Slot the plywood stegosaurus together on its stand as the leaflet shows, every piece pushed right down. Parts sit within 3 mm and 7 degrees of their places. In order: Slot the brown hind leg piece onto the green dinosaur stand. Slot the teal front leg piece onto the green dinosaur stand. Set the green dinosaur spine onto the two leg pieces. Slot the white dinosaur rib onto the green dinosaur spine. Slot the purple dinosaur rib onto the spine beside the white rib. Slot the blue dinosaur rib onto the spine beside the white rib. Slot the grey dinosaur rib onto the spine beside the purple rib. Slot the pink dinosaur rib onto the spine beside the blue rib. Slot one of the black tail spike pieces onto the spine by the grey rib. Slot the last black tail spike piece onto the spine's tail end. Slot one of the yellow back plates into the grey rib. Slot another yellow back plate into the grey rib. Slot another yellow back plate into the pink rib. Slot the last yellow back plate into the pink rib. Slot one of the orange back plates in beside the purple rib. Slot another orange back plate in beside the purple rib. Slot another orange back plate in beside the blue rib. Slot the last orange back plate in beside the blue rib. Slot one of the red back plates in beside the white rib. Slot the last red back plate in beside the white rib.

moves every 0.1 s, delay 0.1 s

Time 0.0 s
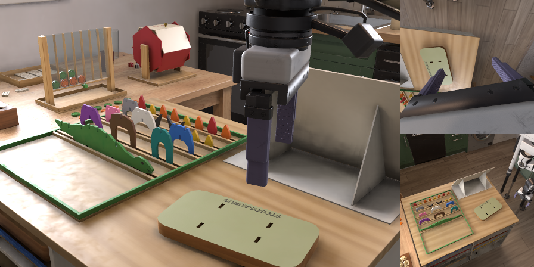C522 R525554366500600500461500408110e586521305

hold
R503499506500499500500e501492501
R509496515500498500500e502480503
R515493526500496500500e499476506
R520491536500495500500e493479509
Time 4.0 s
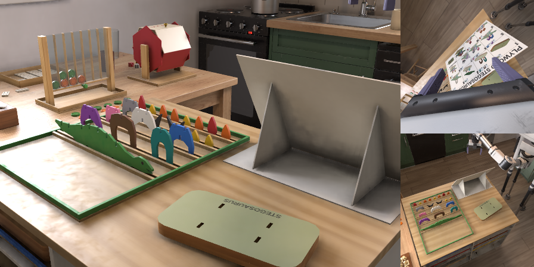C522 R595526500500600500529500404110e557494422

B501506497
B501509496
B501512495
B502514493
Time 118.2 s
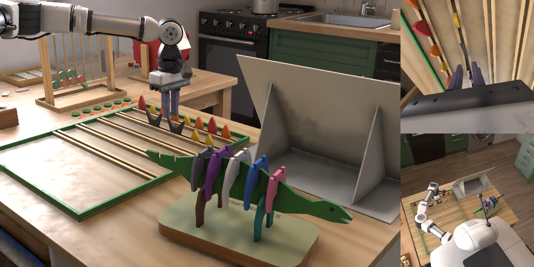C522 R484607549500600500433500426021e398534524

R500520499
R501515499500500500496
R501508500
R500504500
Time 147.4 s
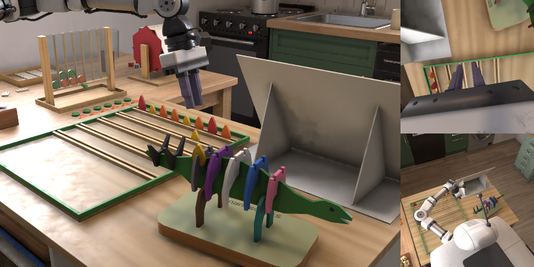C522 R501583500521596483438500421021e400523523

R499521554504503505500
R498524554504502505500
R498527551504502504500
R498531542504502503500
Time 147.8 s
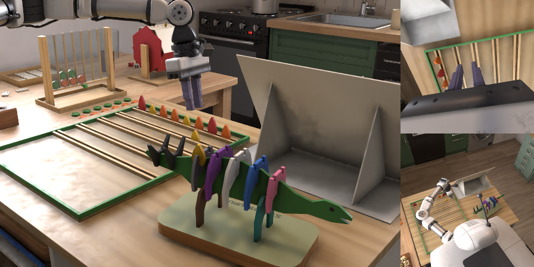C522 R501592522514598487435499424021e402527523

R499532533503502503500
R499528519502501502500
R499522509
R499513503
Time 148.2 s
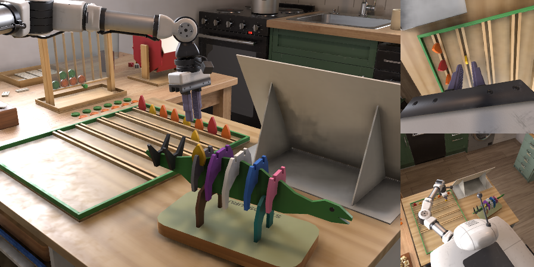C522 R500604533510599490433499425021e406533522

R500506501
hold
hold
hold
R500500500
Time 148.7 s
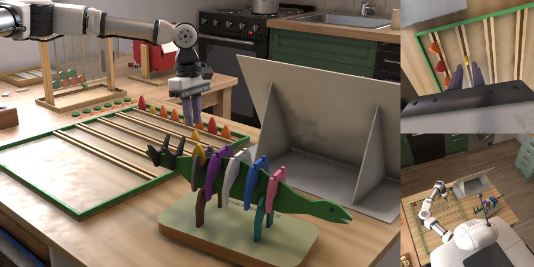C522 R500607534510599490434499425021e406535522

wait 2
R501508500
R503516499
R503519499
R502515498500500500496
R501509499
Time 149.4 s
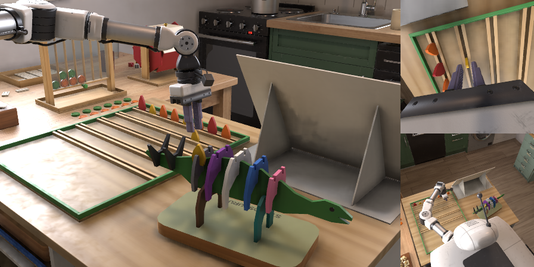C522 R501612534510599490434499425021e408537522

hold
R500501500500499500506
R500501500500499500490
R500500500500500500483
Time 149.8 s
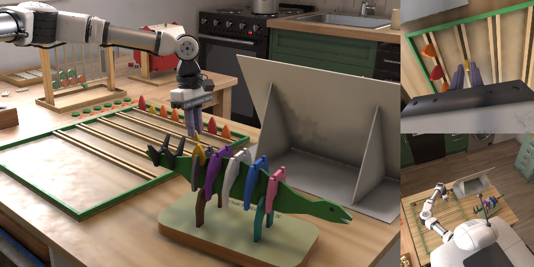C522 R501614533510599490434499425017e408539522

R500500500
hold
hold
hold
hold
